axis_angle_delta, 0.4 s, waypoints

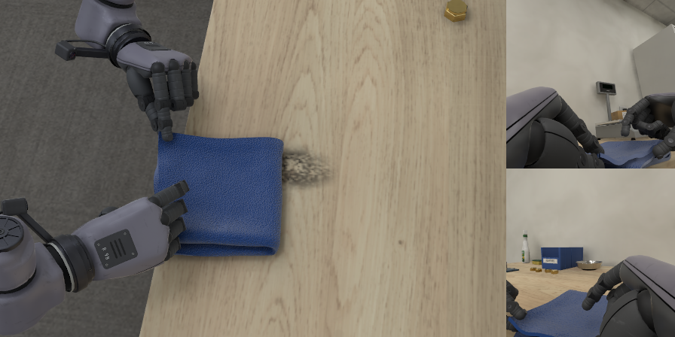R 505 -25 39, 18 75 -64, 87 19 46, 24, tips 15 19 124, 23 74 126, 5 43 74, -11 40 66, -27 37 59. L 485 82 31, 39 -81 -45, -65 11 -75, 0, tips 14 -39 126, 21 -53 126, 5 -45 63, -12 -43 56, -28 -40 51. Base. Camera 726 -521 918, -11 53 -84, 98 17 -2

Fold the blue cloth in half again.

right gripper: 2.4; thumb: 0.0 0.0 0.0; index: 0.0 0.0 0.0; middle: 0.0 0.0 0.0; ring: 0.0 -0.1 0.0; little: 0.0 0.0 0.0
left position: 0.5 0.0 0.2; rotation: 0.56 -0.43 0.71 0.7; gripper: 0.3; thumb: 0.1 1.0 -0.1; index: 0.1 -1.1 0.0; middle: 0.0 0.1 1.0; ring: 0.0 0.1 0.7; little: 0.1 0.2 0.6
base: 0.0 0.0 0.0
